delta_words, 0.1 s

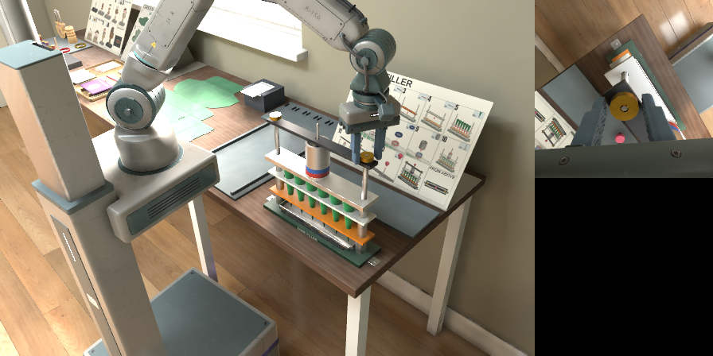R 171 545 829, 0 100 -1, -97 0 -24, 38. Base. Camera 832, -4 58 81, 100 7 0

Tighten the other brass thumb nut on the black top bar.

R right 0 tipaway 0 B500500500
